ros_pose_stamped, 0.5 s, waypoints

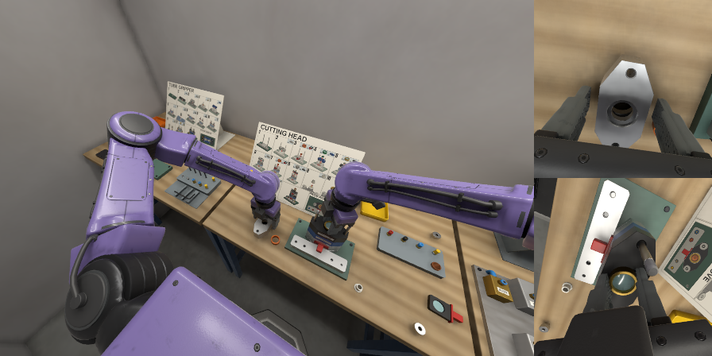R 452 -2 143, 0 0 -100, 82 57 0, 32. L 422 214 34, 0 0 -100, -6 -100 0, 76. Base. Camera 119 39 651, 59 33 -73, 49 -87 0
right_pose: {position: {x: 0.4520, y: -0.0023, z: 0.1426}, orientation: {x: 0.462, y: 0.887, z: -0.001, w: 0.000}}
right_gripper: {position: 0.0321}
left_pose: {position: {x: 0.4215, y: 0.2141, z: 0.0340}, orientation: {x: -1.000, y: 0.031, z: -0.002, w: 0.001}}
left_gripper: {position: 0.0758}
base: {forward: 0.0000, left: 0.0000, turn_left: 0.000}

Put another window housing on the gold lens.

right_pose: {position: {x: 0.4521, y: -0.0022, z: 0.1417}, orientation: {x: 0.462, y: 0.887, z: -0.001, w: 0.000}}
right_gripper: {position: 0.0209}
left_pose: {position: {x: 0.4208, y: 0.2138, z: 0.0339}, orientation: {x: -1.000, y: 0.031, z: -0.002, w: 0.001}}
left_gripper: {position: 0.0438}
base: {forward: -0.0001, left: 0.0000, turn_left: 0.000}
